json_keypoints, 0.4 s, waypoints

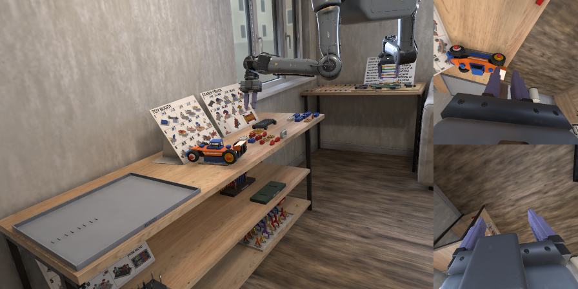R 359 -524 984, 0 0 -100, -94 -34 0, 94. L 168 577 984, -27 28 -92, -71 -70 -1, 26. Base. Camera -1143 1227 1250, 90 -32 -29, -36 -93 -11
{"right": {"points": [358.7, -523.7, 1103.9, 412.3, -504.1, 984.0, 305.2, -543.1, 983.9]}, "left": {"points": [199.6, 544.1, 1094.9, 151.3, 561.4, 984.0, 184.0, 593.5, 984.3]}, "base": [0.0, 0.0, 0.000]}

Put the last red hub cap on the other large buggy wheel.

{"done": true}
